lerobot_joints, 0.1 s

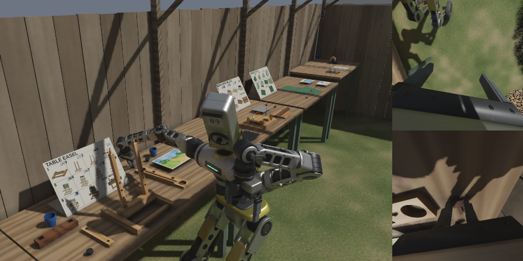R joints 93 91 -121 47 89 -80 119, 159 -760 15, -35 -12 -93, 33 -95 0, 27. L joints 1 128 25 89 130 -111 15, 326 397 404, 0 0 -100, 0 100 0, 110. Torso joints 296. Base. Camera 972 1002 1036, -56 -74 -38, -79 61 0
{"right_j1.pos": 93.4, "right_j2.pos": 91.3, "right_j3.pos": -120.8, "right_j4.pos": 47.0, "right_j5.pos": 89.3, "right_j6.pos": -79.9, "right_j7.pos": 118.6, "right_grip.pos": 24, "left_j1.pos": 0.6, "left_j2.pos": 127.8, "left_j3.pos": 25.0, "left_j4.pos": 89.1, "left_j5.pos": 130.5, "left_j6.pos": -110.6, "left_j7.pos": 15.2, "left_grip.pos": 100, "t1.pos": 295.9, "forward.pos": 0.0, "left.pos": 0.0, "turn_left.pos": 0.0}

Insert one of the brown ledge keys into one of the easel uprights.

{"right_j1.pos": 93.4, "right_j2.pos": 91.3, "right_j3.pos": -120.8, "right_j4.pos": 47.0, "right_j5.pos": 89.3, "right_j6.pos": -79.9, "right_j7.pos": 118.6, "right_grip.pos": 0, "left_j1.pos": 0.6, "left_j2.pos": 127.8, "left_j3.pos": 25.0, "left_j4.pos": 89.1, "left_j5.pos": 130.5, "left_j6.pos": -110.6, "left_j7.pos": 15.2, "left_grip.pos": 100, "t1.pos": 295.9, "forward.pos": 0.0, "left.pos": 0.0, "turn_left.pos": 0.0}
